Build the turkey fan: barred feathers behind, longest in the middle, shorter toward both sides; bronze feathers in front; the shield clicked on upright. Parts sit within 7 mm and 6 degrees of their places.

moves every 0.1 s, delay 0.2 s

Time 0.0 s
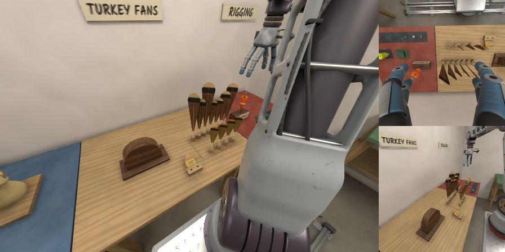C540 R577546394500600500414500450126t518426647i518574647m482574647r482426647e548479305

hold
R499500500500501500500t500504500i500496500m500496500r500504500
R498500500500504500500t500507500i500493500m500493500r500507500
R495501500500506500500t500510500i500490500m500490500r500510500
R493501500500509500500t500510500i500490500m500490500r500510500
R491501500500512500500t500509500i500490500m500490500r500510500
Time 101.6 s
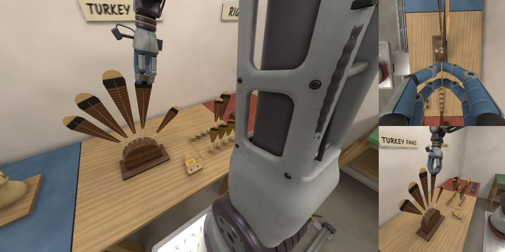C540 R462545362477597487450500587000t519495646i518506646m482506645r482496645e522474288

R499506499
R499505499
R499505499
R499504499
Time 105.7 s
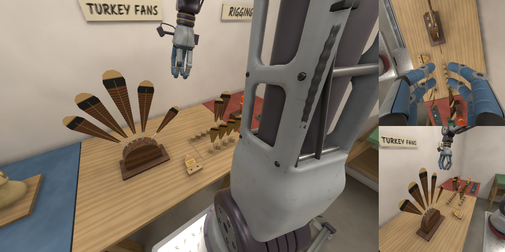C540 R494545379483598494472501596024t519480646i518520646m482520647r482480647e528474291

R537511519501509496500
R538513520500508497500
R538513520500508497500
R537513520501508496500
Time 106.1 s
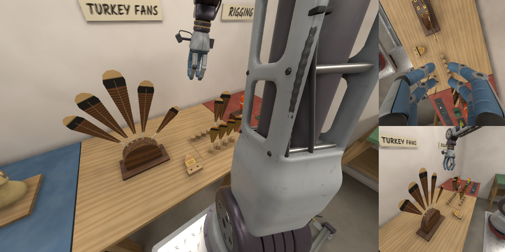C540 R510549388487599496485502599024t519480646i518520646m482520647r482480647e530475296

R536512520501508496500
R535512521501508496500
R535513521501509496500
R536513519501509496500
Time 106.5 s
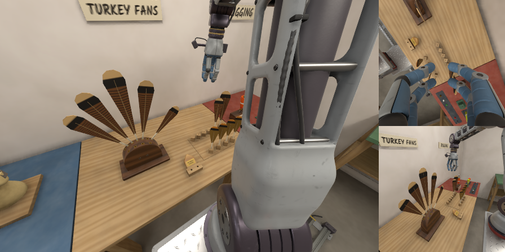C540 R527555396491600498497502600024t519480646i518520646m482520647r482480647e534477303

R537512519501508497500
R537512520501508497500
R536518519501508496500
R532523516501507497500t500501500i500499500m500498500r500502500
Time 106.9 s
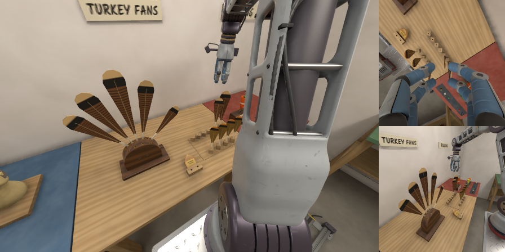C540 R542560405496600500509501600024t519480646i518520646m482520647r482480647e537480311

R520526511500504498500t499500500
R508527506t500507498i500489497m500489496r500511496
R501523501t500501500i500499500m500499500r500501500
R500517499t500501500i500498499m500497499r500503499
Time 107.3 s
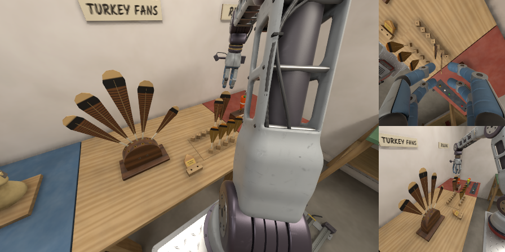C540 R554570411499600500517500598023t518480646i518519646m482518647r482482647e542485319

R500514499t500507498i500489496m500489496r500511496
R499513499t500499501i500501501m500502501r500498501
R500512499t500501500i500498500m500499500r500501500
R500511499t500496502i500507503m500508503r500492503
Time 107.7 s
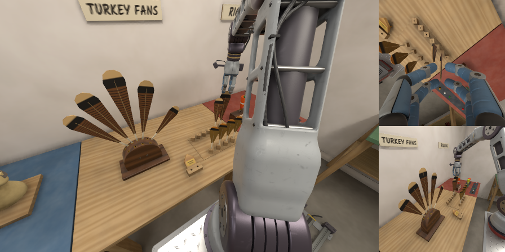C540 R554578411500600500517500598008t518486645i518511644m482510644r482490644e542486321

R500508499
R500506500
R500503500
hold
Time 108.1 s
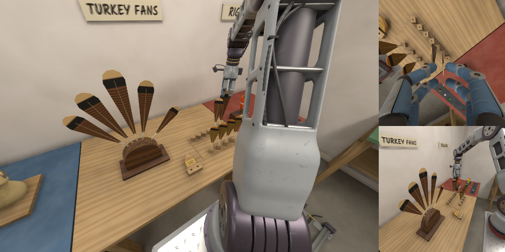C540 R554582410500600500517500598016t518483647i518516646m482516646r482484646e542487322

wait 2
Rt500502500i500498500m500499500r500501500
Rt500505500i500495500m500496500r500505500
Rt500505500
Rt500505500i500495500m500495500r500505500
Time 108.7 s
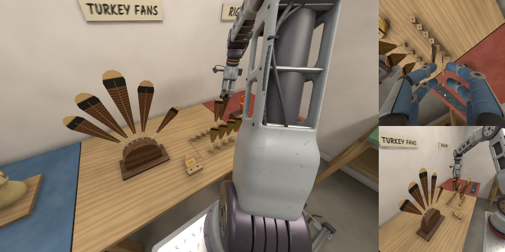C540 R554582410500600500517500598016t518484647i518516647m482516646r482484646e542487322

Rt500505500i500495500m500495500r500505500
Rt500505500i500495500m500495500r500505500
Rt500505500i500495500m500495500r500505500
Rt500505500i500495500m500495500r500505500
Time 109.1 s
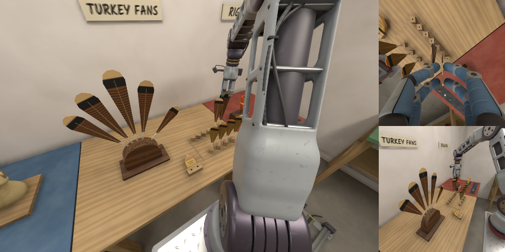C540 R554582410500600500517500598003t518491647i518510647m482511647r482490647e542487322

Rt500501500i500498500m500497500r500502500
Rt500512494i500482491m500484492r500516492
Rt500522486i500468479m500470480r500531480
Rt500530479i500459467m500461469r500540468
Rt500528480i500460469m500462471r500539470
Rm500463472r500538471
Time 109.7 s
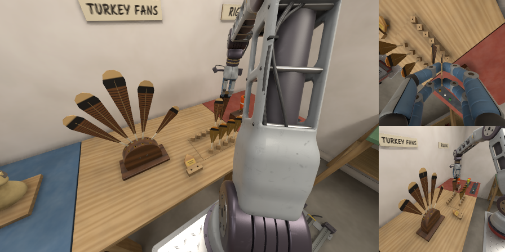C540 R554582410500600500517500598000t518494646i518507647m482506646r482494646e542487322

R500498500t500527481
R500496500t500527482
R500493500
R499491500
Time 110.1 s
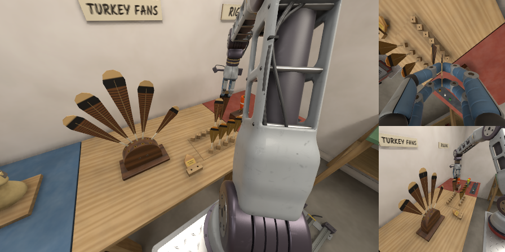C540 R554582410500600500517500598000t518495646i518506646m482506645r482495645e542487322

R499484500
R498477500
R496470500
R491467502
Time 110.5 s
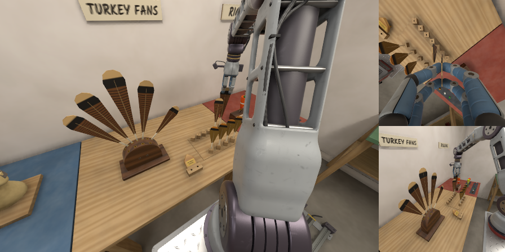C540 R553576410500600500517500598000t518495646i518506646m482506645r482495645e542486321

R481472504
R471480505
R465486506
R463488506
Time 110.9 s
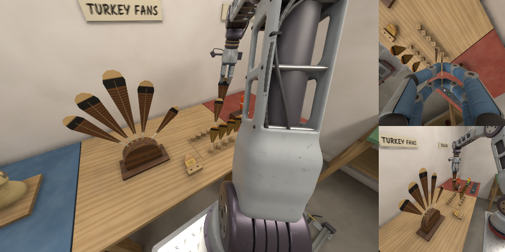C540 R547564412500600500517500598000t518495646i518506646m482506645r482495645e540484318

R463489504500498501500
R463489500499495503500
R464490495499491505500
R465493491498488506500
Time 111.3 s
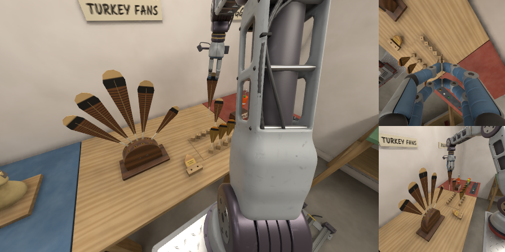C540 R532558413499600500515500599000t518495646i518506646m482506645r482495645e534485319

R467494487498487507500
R468496486498487507500
R471495485498486507500
R471495485498486508500
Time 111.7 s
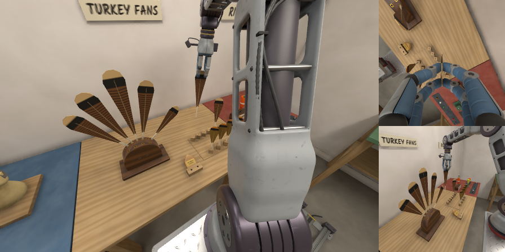C540 R516555409491599496498503600000t518495646i518506646m482506645r482495645e531484318

R471495484498487509500
R469495482497487509500
R467495482497487509500
R466495482498488510500
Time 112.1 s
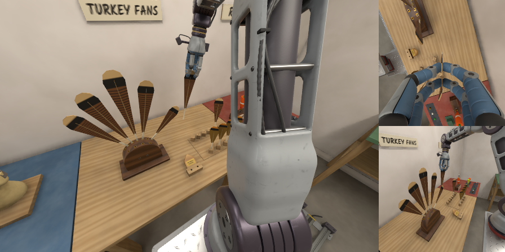C540 R503553402480598491477505597000t518495646i518506646m482506645r482495645e529482315

R467497482498490512500
R468499481497491512500
R469501479497492512500
R472503477497493511500
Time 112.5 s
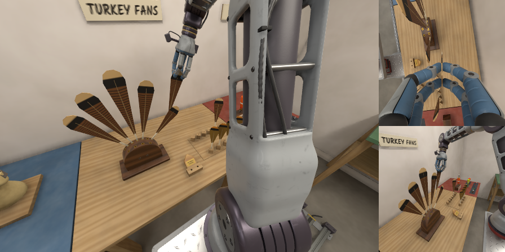C540 R489551394468593483461503592000t518495646i518506646m482506645r482495645e526481312

R485504472498494509500
R497506468498496506500
R506506469499498503500
R507507476
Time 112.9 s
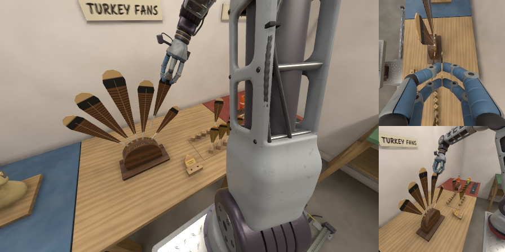C540 R479553383457587477451500587000t518495646i518506646m482506645r482495645e526480308

R503507484
R499508492
R498506497
hold
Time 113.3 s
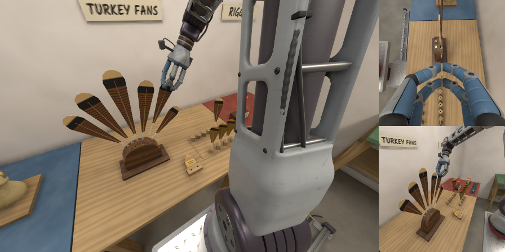C540 R481556373456587476451499587000t518495646i518506646m482506645r482495645e528476300

hold
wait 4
R500500499
R499501499
R499501498
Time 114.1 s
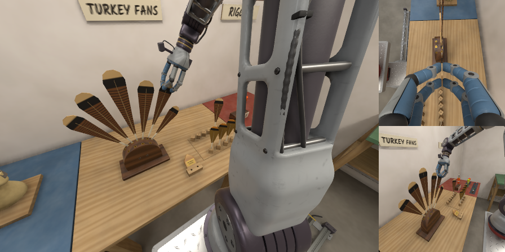C540 R480557373456587476450500587000t518495646i518506646m482506645r482495645e527476299

R498501498
hold
R499502499
hold
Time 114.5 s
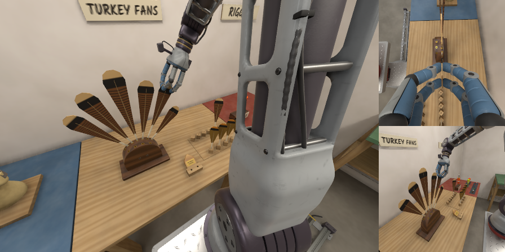C540 R480557372456587476450500587000t518495646i518506646m482506645r482495645e527476299

hold
hold
Ri500460469r500537472
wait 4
R499501501
hold
hold
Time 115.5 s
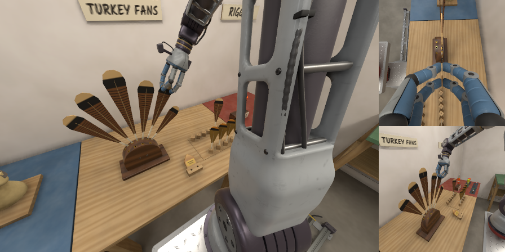C540 R480557372456587476450500587000t518495646i518506646m482506645r482495645e527476299

hold
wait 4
R500500499
R499501499
R499502499
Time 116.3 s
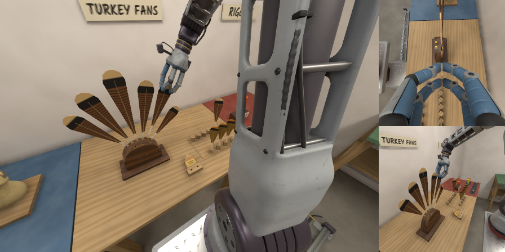C540 R479558372456587476450500587000t518495646i518506646m482506645r482495645e527476299

R499502500
R500502500
R500502500
R499502499
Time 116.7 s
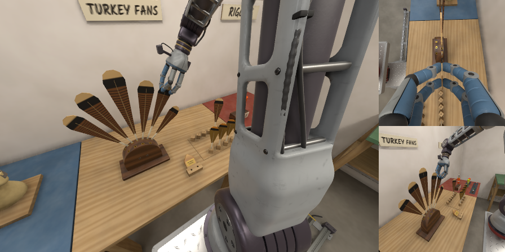C540 R479558372456587476450500587000t518495646i518506646m482506645r482495645e527476299

hold
R499501500
Ri500460468m500463473
R500501500
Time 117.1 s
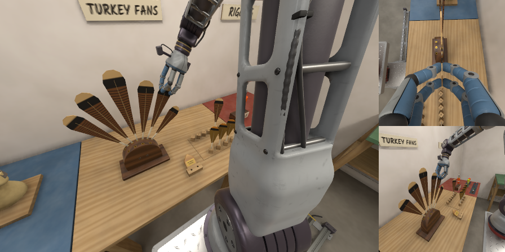C540 R479559372456587476451500587000t518495646i518506646m482506645r482495645e527476299

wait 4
R499501499
R499503499
R498504499
R498505499
R497505499
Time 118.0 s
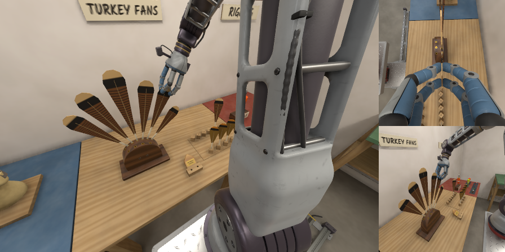C540 R478560371456587476451500587000t518495646i518506646m482506645r482495645e527476299

R497506499
R496507498
R497507498
R497506498
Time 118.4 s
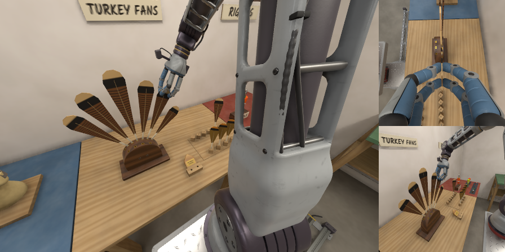C540 R477562371456587476451500587000t518495646i518506646m482506645r482495645e526476300

R498505499
R498504499
R499504498
R499503498
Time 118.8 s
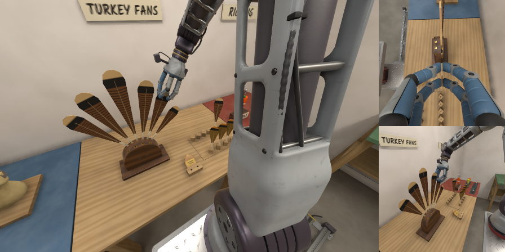C540 R476565370456587476450500587000t518495646i518506646m482506645r482495645e526476300

hold
R499501500
hold
R499502500
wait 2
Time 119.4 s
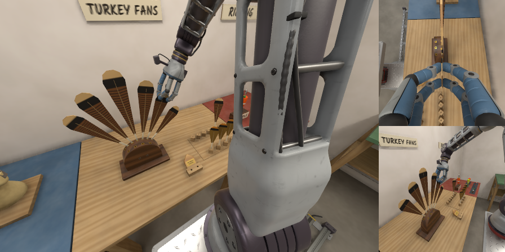C540 R476566370456587476450499587000t518495646i518506646m482506645r482495645e526476300

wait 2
R499500500t500514493i500477487m500479489r500521489
R500499500t500499500i500499500m500499500r500501500
Ri500501500m500501500r500499500
hold
R500499500t500500499i500500499m500500499r500500499
R501498501i500500499m500500499
